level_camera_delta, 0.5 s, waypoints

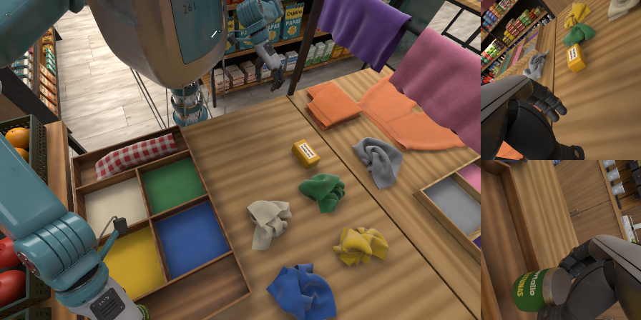R -193 513 -47, -22 94 -26, 76 0 -65, 45, tips 15 14 124, 21 76 125, 4 73 125. L 114 506 649, 0 100 0, -76 0 65, 49, tips 15 -15 124, 21 -79 125, 4 -79 125. Base. Camera 1379, 3 85 53, 100 -4 0

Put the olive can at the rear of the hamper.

R502520498500500500485t502527494i499481496m500491498 L500500500500500500501t500501500i500500500m500500500 B500500500
